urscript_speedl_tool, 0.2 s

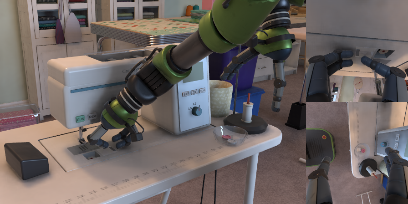R 230 226 768, -30 95 11, -59 -28 75, 126, tips 0 -75 146, 12 74 147, -12 74 147. L -106 385 790, -26 88 39, -83 0 -56, 16, tips 0 17 130, 12 -16 130, -12 -16 130. Camera 391, 0 32 95, 100 -1 0

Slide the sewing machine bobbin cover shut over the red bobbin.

speedl(in_tool([0.000, 0.000, 0.000, 0.00, 0.00, 0.00]), a=5) # right
rq_move(0) # right
set_thumb([0.000, 0.000, 0.000]) # right
set_index([0.000, 0.000, 0.000]) # right
set_middle([0.000, 0.000, 0.000]) # right
speedl(in_tool([0.001, 0.018, -0.003, 0.00, 0.00, 0.00]), a=5) # left
rq_move(223) # left
set_thumb([0.000, 0.000, 0.000]) # left
set_index([0.000, 0.000, 0.000]) # left
set_middle([0.000, 0.000, 0.000]) # left
